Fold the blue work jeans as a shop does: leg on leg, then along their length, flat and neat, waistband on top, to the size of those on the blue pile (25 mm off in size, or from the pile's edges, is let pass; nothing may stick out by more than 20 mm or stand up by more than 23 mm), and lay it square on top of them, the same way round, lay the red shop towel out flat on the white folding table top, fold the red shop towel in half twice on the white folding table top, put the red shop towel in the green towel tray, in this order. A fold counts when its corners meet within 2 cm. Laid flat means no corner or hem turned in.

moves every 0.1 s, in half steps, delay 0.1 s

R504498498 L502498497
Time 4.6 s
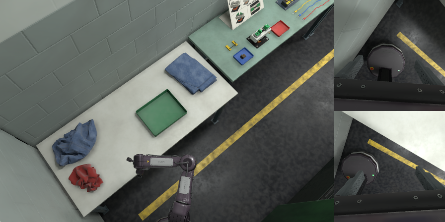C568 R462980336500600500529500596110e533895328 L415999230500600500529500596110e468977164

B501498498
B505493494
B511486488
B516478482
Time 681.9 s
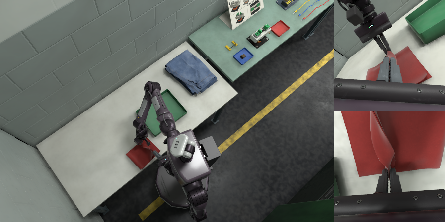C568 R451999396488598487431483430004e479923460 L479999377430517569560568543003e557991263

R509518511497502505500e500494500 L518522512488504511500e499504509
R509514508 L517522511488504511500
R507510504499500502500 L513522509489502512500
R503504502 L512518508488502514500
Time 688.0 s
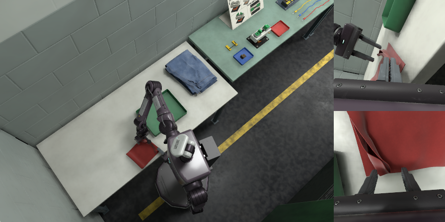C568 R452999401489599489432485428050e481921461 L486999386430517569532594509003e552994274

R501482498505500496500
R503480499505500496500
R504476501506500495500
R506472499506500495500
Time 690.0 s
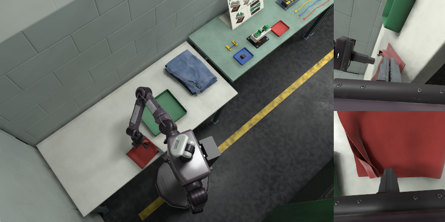C568 R449999393500600500437500422000e464927452 L486999386430517569532594509003e553994274

R503516502
R504510505
R508504510
R509500511
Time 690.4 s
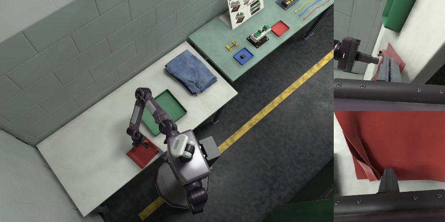C568 R450999394500600500437500422000e463928452 L485999386430517569532594509003e553994274

R512498511
R510494510
R509492511
R509490511
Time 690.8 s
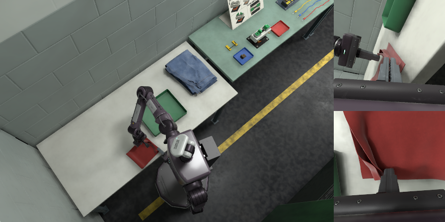C568 R452999397500600500437500422000e466927454 L485999386430517569532594509003e553994274

R509490511
R509492511
R510494514
R510496514
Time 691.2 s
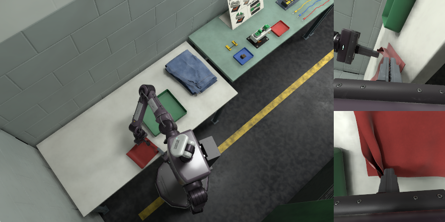C568 R453999400500600500437500422000e470926456 L485999386430517569532594509003e552994274

R510496514
R510500514
R509504511
R509506511
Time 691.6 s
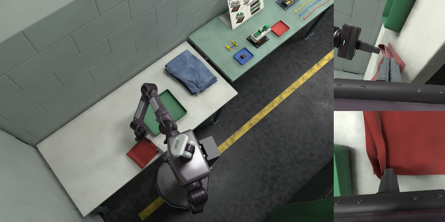C568 R455999403500600500437500422000e473924458 L485999386430517569532594509003e552994274

R509506511
R508506510
R507508507
R507508507
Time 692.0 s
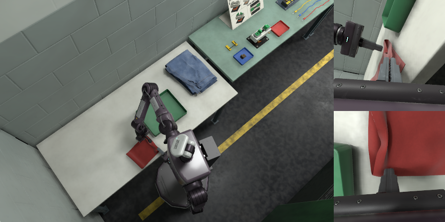C568 R456999406500600500437500422000e475924459 L485999386430517569532594509003e552994274

R506508509
R504508505
R503510499
R502510497
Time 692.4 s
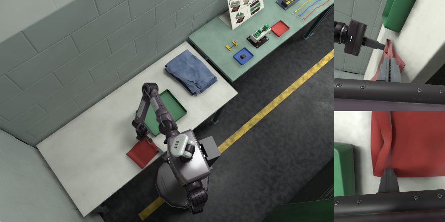C568 R457999407500600500437500422000e475924459 L485999386430517569532594509003e552994274

R502508497
R501504498
hold
R503500499
hold
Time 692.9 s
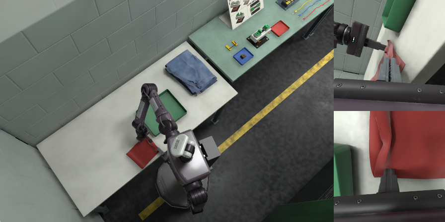C568 R457999407500600500437500422000e473925458 L485999386430517569532594509003e552994274

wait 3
R503490499
R503480502
R503476499
R502476497
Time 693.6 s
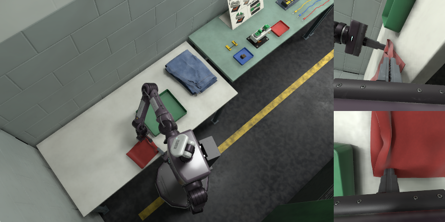C568 R457999407500600500437500422000e475924459 L485999386430517569532594509003e552994274

R503474492499502502500
R507470490500504500500
R508468491500506500500
R510466492500506500500
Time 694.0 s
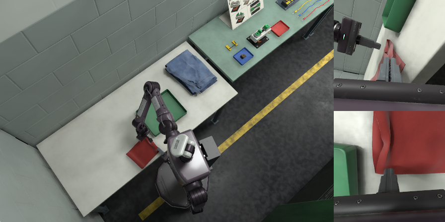C568 R458999406500600500436500423000e478922460 L485999386430517569532594509003e552994274

R510466492500506500500
R507470490500506500500
R504482493
hold
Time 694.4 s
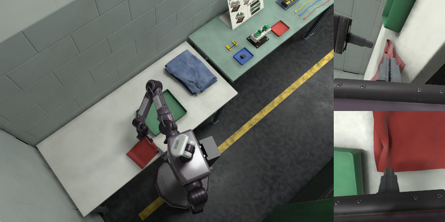C568 R459999405500600499433500426000e482920461 L486999386430517569532594509003e552994274

R503498499
hold
L503498499497500501500
L505500503494502505500
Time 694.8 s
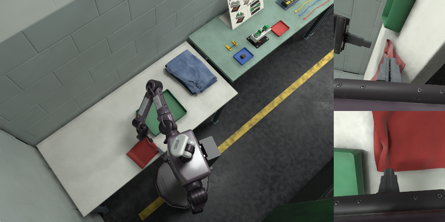C568 R459999404500600499432500426000e482920461 L485999386430517569532594509003e552994274

L508502506490502510500
L507504507489502512500
L507502507490502510515
L504500505492502509507
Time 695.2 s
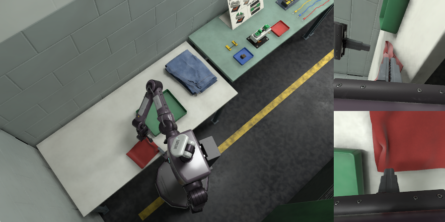C568 R459999404500600499432500426000e482920461 L487999388430517569525597501003e552994276

L502498501493502507516
L501492498
L503490499
L503494499
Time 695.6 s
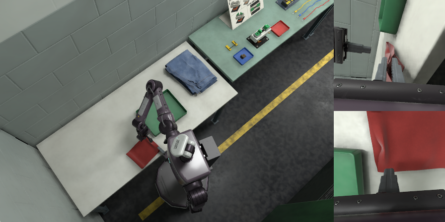C568 R459999404500600499432500426000e482920461 L486999388430517569522598498017e551994276

hold
L507500497
L512500493
L513500492
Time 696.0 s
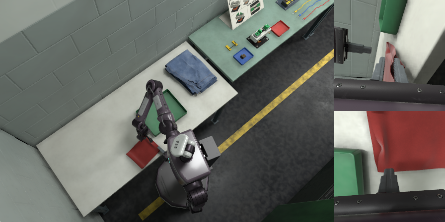C568 R459999404500600499432500426000e482920461 L487999388430517569522598498019e551994275

L513498492
L514498493
L513500492
L513500492
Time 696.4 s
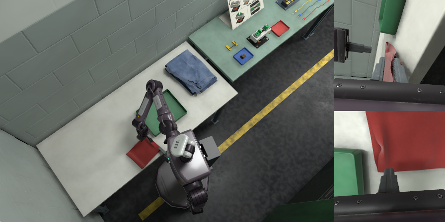C568 R459999404500600499432500426000e482920461 L490999386430517569522597498019e553994273

L513498492
L512496493
L512496493
L515498488e499498487
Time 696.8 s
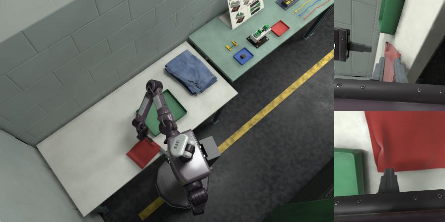C568 R459999404500600499432500426000e482920461 L492999385430517569522598498019e554994272

L518498484
L516496480
L518494481
L520496482
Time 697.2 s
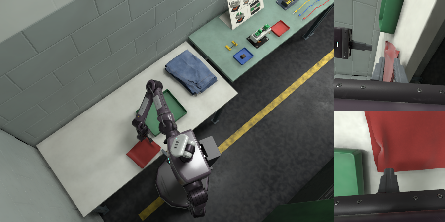C568 R459999404500600499432500426000e482920461 L495999381430518569522597498019e555993269

L518496484
L512498489
hold
hold
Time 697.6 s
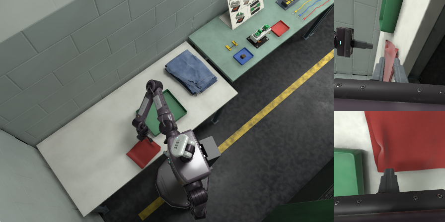C568 R459999404500600499432500426000e482920461 L498999379430517569522598498019e557992265

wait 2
R501504477500500500540 L500498486499500502518
R499510456500498500540 L497496472
R497512447502496501540 L495496465499502502500
R497512445502496501540 L495494465498502503500
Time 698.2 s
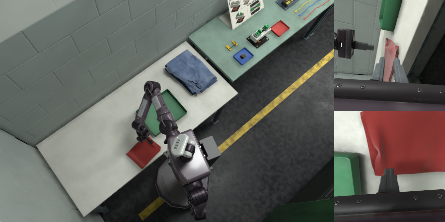C568 R459999398500600500433500426005e473924458 L498999375430517569521598497020e557991261

R499510444500498500540e437524465 L498494467
R502510448500498500540 L497496469498500503500
R501514462499498502540 L487504462495506504500
R504520476500500500540 L471508457496514507500
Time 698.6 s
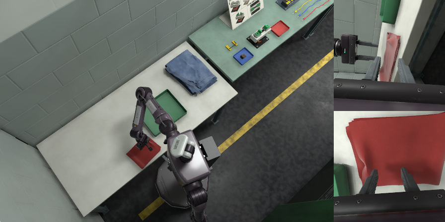C568 R458999388500600500435500424055e463928452 L496999368430518569520598495037e557989256

R501522481500500500530 L465514455496516507500
R499522480 L465516455496516507500
R499520480 L465516452494518508500
R501518481 L462514450493516507500
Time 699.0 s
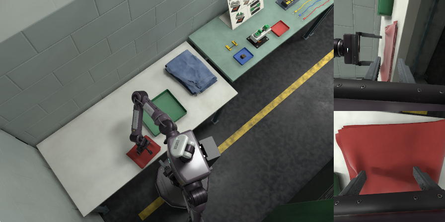C568 R458999383500600500435500424099e457932446 L489999359438517576514598490037e550985247

R502516489 L452512446496510502500
R502512497 L442508444
R503512499 L437508443e470484484
R502512501 L440510450
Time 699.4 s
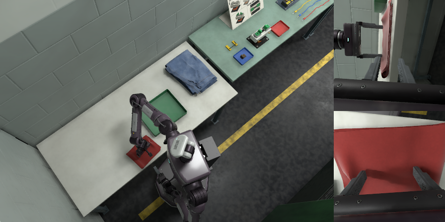C568 R458999380500600500435500424099e454934443 L478999347443518580511598486037e543981241

R500512500 L464506471
R500510500
L503498499
R502502501500502500500
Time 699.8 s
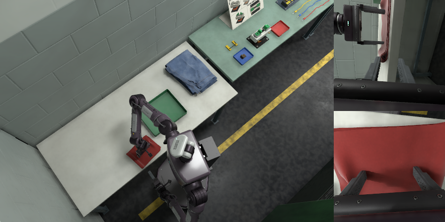C568 R458999380500600500435500424099e454935443 L469999340444518581511598486037e539979239

R496502499500512500500
R490502500500522500500
R487502501499526502500
R489502502499528502500
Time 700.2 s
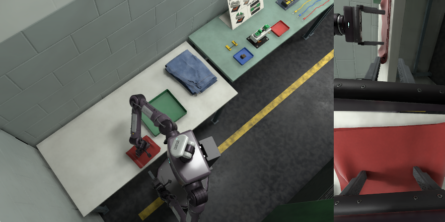C568 R457999381500600500429500430099e454935443 L470999340443518580511598486037e539979239

R491502503500528500500
R491502503500526500500
R491502503500524500500
R491502503500524500500
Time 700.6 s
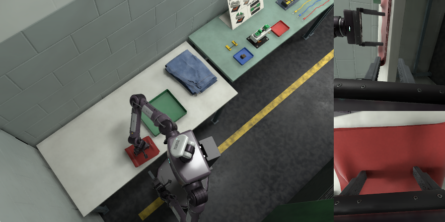C568 R454999381500600500416500445099e454935443 L470999340443518580511598486037e539979239

R491502503499526502500
R491502506499526502500
R492502504500526500500
R493502503500526500500
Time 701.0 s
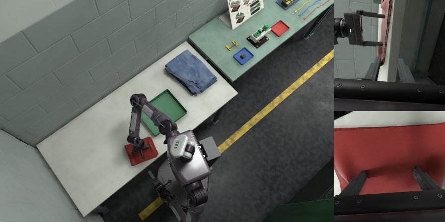C568 R452999382500600499408500462099e455935444 L470999340443518580511598486037e539979239

R493502503502526501500
R494502505502526501500
R494502505500526500500
R496500507500528500500
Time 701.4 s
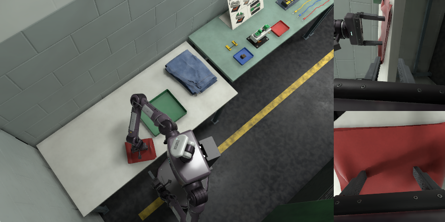C568 R450999383500600500402500483099e455935444 L470999340443518580511598486037e539979239

R498500503500528500500
R500502500500526500500e495498497
R502502501500526500500
R502502501500526500500
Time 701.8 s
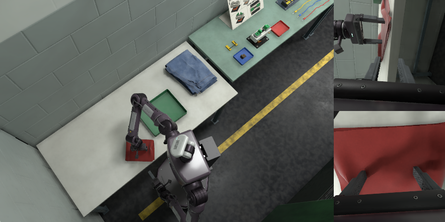C568 R449999383500600500400500500099e455935444 L470999340443518580511598486037e539979239

R501502503500526500500
R502502504500526500500
R504502501500526500500
R507502500500526500500
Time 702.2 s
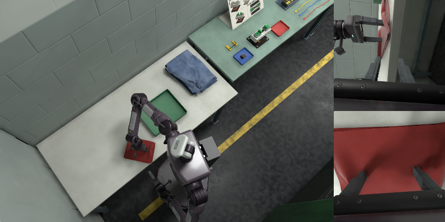C568 R449999384500600499402500522099e456935445 L470999340443518580511598486037e539979239

R508502498500526500500
R508502498500526500500
R508502498500524500500
R510502500500524500500
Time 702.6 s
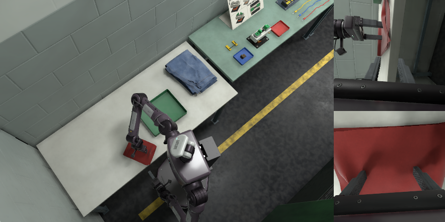C568 R450999383500600499407500538099e456935445 L470999340443518580511598486037e539979239

R511502498500526500500
R511502498501528498500
R512502496501528498500
R513502495500528500500
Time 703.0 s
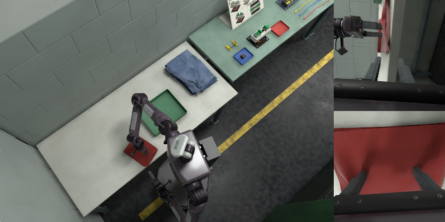C568 R451999383500600499416500555099e457936445 L470999340443518580511598486037e539979239

R513502495500526500500
R511502495500522500500
R509502497500520500500
R509502497500520500500e493500493
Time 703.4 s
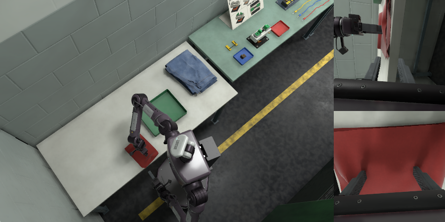C568 R453999382500600500428500570099e457937445 L470999340443518580511598486037e539979239

R507504497500512500500
hold
R503502499500502500500
hold
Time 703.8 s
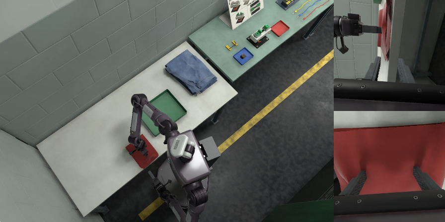C568 R454999381500600500435500576099e456937444 L470999340443518580511598486037e539979239

hold
R507502497500502500500
R508504496500504500500
R510504492500506500500
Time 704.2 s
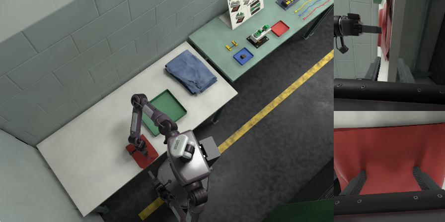C568 R455999381500600499436500577099e456937444 L470999340443518580511598486037e539979239

R511504491
R510504492500504500500
R511504495500506500500
R508504496
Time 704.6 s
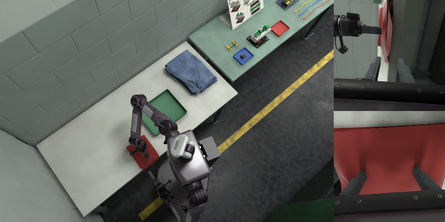C568 R456999380500600499439500579099e455938443 L470999340443518580511598486037e539979239

hold
hold
R506488499
R506472499500498500490
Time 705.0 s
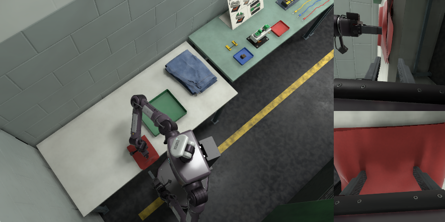C568 R456999379500600500439500580099e455938443 L470999340443518580511598486037e539979239

R507462497500490500460
R512460496500480500460
R512460496500476500460
R512460496500476500460
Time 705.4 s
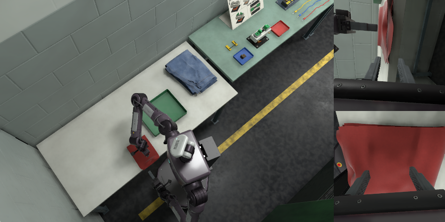C568 R458999379500600499431501573076e456935445 L470999340443518580511598486037e539979239

R514464497500476500466
R512468496502478501500
R509480497502488501500
R504492498500496500500
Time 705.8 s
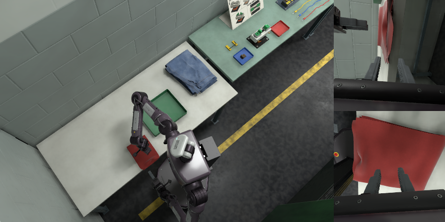C568 R460999378500600499420500560035e457933446 L470999340443518580511598486037e539979239

hold
hold
hold
hold
L501500498 B500501499
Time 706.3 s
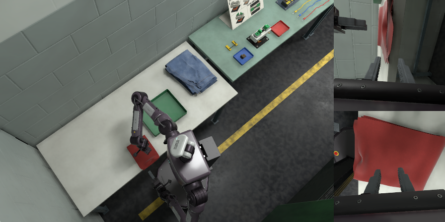C568 R460999378500600499420500560035e457933446 L470999340443518580511598486037e539979239

B500501498
L498498499501498503500 B499501497
L498498499 B499501497
L500498500500498500500 B499502496
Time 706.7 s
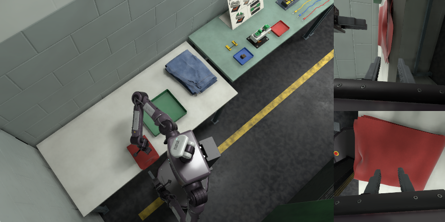C568 R461999378500600499420500560035e458933447 L469999340443517580510598486037e539979239

L499498497 B499503495
L498500496500498500500 B499503494
L496500495500496500500 B499503494
L497498498 B498503493
